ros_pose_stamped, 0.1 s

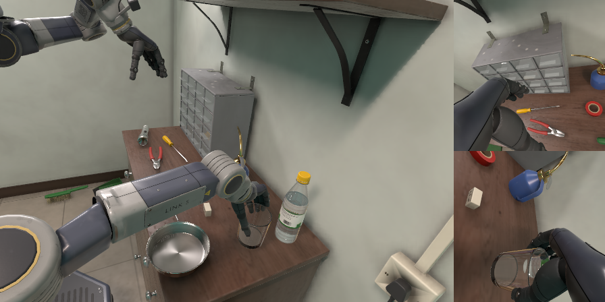R 627 -311 89, 29 -25 -92, 65 76 0, 68, tips 16 6 125, 21 88 125, 3 91 125, -13 88 122, -27 87 109. L 465 111 351, 6 -20 -98, -87 -49 5, 96, tips 15 12 123, 21 -106 124, 4 -106 125, -13 -107 122, -28 -104 102. Camera 326 -677 538, 43 76 -49, 89 -43 11
right_pose: {position: {x: 0.6270, y: -0.3112, z: 0.0892}, orientation: {x: 0.338, y: 0.920, z: -0.066, w: 0.184}}
right_gripper: {position: 0.0681}
right_thumb: {thumb_x: 0.0162, thumb_y: 0.0062, thumb_z: 0.1251}
right_index: {index_x: 0.0209, index_y: 0.0876, index_z: 0.1255}
right_middle: {middle_x: 0.0034, middle_y: 0.0910, middle_z: 0.1250}
right_ring: {ring_x: -0.0128, ring_y: 0.0883, ring_z: 0.1217}
right_little: {little_x: -0.0271, little_y: 0.0874, little_z: 0.1090}
left_pose: {position: {x: 0.4650, y: 0.1109, z: 0.3512}, orientation: {x: 0.858, y: -0.502, z: 0.075, w: 0.073}}
left_gripper: {position: 0.0960}
left_thumb: {thumb_x: 0.0150, thumb_y: 0.0119, thumb_z: 0.1231}
left_index: {index_x: 0.0211, index_y: -0.1056, index_z: 0.1242}
left_middle: {middle_x: 0.0040, middle_y: -0.1062, middle_z: 0.1253}
left_ring: {ring_x: -0.0126, ring_y: -0.1069, ring_z: 0.1215}
left_little: {little_x: -0.0282, little_y: -0.1043, little_z: 0.1022}

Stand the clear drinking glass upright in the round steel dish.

right_pose: {position: {x: 0.6115, y: -0.3088, z: 0.1252}, orientation: {x: 0.322, y: 0.926, z: -0.063, w: 0.184}}
right_gripper: {position: 0.0531}
right_thumb: {thumb_x: 0.0165, thumb_y: 0.0298, thumb_z: 0.1229}
right_index: {index_x: 0.0203, index_y: 0.0758, index_z: 0.1251}
right_middle: {middle_x: 0.0038, middle_y: 0.0828, middle_z: 0.1243}
right_ring: {ring_x: -0.0125, ring_y: 0.0843, ring_z: 0.1217}
right_little: {little_x: -0.0271, little_y: 0.0875, little_z: 0.1089}
left_pose: {position: {x: 0.4646, y: 0.1111, z: 0.3513}, orientation: {x: 0.858, y: -0.502, z: 0.076, w: 0.073}}
